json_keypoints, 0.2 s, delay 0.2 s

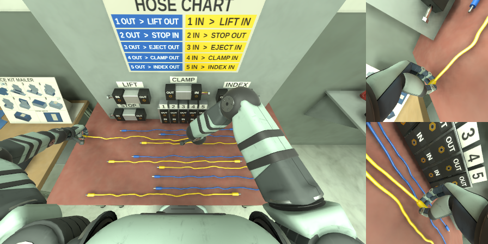R 516 -87 861, 3 -20 -98, 100 0 3, 8, tips 8 28 104, 20 47 105, 5 49 105, -9 36 47. L 517 587 861, 3 20 -98, -100 0 -3, 8, tips 12 -27 105, 21 -47 106, 6 -48 105, -8 -36 47. Base. Head 0 54. Camera 129 4 1546, 58 0 -81, 0 -100 0
{"right": {"points": [512.4, -63.0, 978.5, 502.4, -87.0, 860.5, 530.3, -86.9, 861.4], "thumb": [7.7, 27.5, 104.0], "index": [19.7, 47.4, 104.9], "middle": [4.9, 48.8, 105.2], "ring": [-8.9, 36.3, 46.5]}, "left": {"points": [513.7, 562.7, 978.9, 502.9, 586.7, 861.0, 530.6, 586.7, 861.7], "thumb": [12.3, -27.3, 104.8], "index": [20.9, -46.9, 105.7], "middle": [5.6, -48.3, 105.0], "ring": [-8.4, -36.3, 46.5]}, "base": [0.0, 0.0, 0.000], "head": [0.002, 0.947]}

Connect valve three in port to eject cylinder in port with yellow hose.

{"right": {"points": [508.7, -26.2, 1028.8, 504.0, -78.1, 920.2, 524.0, -77.4, 920.8], "thumb": [11.5, 50.2, 96.1], "index": [18.0, 38.2, 101.2], "middle": [4.4, 37.6, 100.0], "ring": [-8.9, 36.5, 46.6]}, "left": {"points": [510.0, 509.1, 1031.8, 503.5, 562.7, 924.1, 523.5, 562.1, 924.4], "thumb": [16.3, -50.9, 95.0], "index": [17.8, -35.2, 100.7], "middle": [4.6, -37.3, 100.0], "ring": [-8.4, -36.5, 46.6]}, "base": [0.1, 0.1, 0.000]}
